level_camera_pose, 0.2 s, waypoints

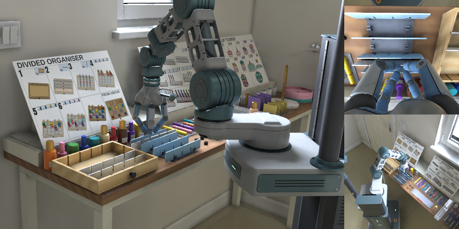R -54 512 1530, 0 100 -1, -99 0 -11, 16, tips 0 -17 157, 18 0 157, 0 18 158, -18 0 157. Base. Camera 589, 1 29 96, 100 -5 0
R486628633500600499401500489016t500500500i500500500m500500500r500500500 B500500500

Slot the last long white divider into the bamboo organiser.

R488630636500600500401500489017m500499499
